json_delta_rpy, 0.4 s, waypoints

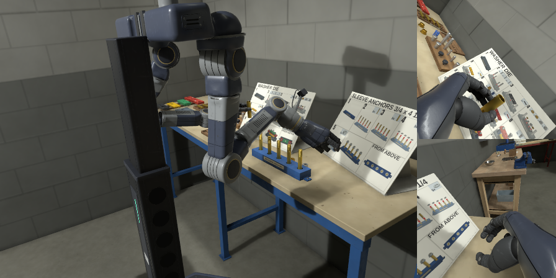R 471 -257 171, 71 -3 -71, -5 -100 0, 27, tips 15 26 125, 23 67 125, 7 68 126, -10 40 66, -22 39 60. L 467 227 208, 90 -42 -10, -42 -91 0, 14, tips 16 -31 125, 24 -60 126, 6 -61 125, -10 -43 56, -22 -42 51. Base. Camera -343 -913 595, 43 83 -35, 87 -48 -8

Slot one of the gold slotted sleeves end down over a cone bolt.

{"right": {"position": {"x": 0.3, "y": -0.5, "z": -0.2}, "thumb": {"thumb_x": -0.1, "thumb_y": 0.2, "thumb_z": 0.0}, "index": {"index_x": 0.0, "index_y": 0.8, "index_z": 0.0}, "middle": {"middle_x": 0.0, "middle_y": 0.4, "middle_z": 0.0}, "ring": {"ring_x": 0.0, "ring_y": 0.0, "ring_z": 0.1}, "little": {"little_x": 0.1, "little_y": 0.0, "little_z": 0.1}}, "left": {"position": {"x": -2.6, "y": -95.6, "z": -25.2}, "rotation": {"roll": 1.4, "pitch": -2.1, "yaw": 25.2}, "grip": 0.00, "thumb": {"thumb_x": 1.2, "thumb_y": -9.9, "thumb_z": -2.8}, "index": {"index_x": -1.0, "index_y": 6.1, "index_z": -1.8}, "middle": {"middle_x": -0.2, "middle_y": 3.9, "middle_z": -1.5}, "ring": {"ring_x": -0.1, "ring_y": 0.6, "ring_z": 0.2}, "little": {"little_x": 0.4, "little_y": 0.0, "little_z": 0.0}}}
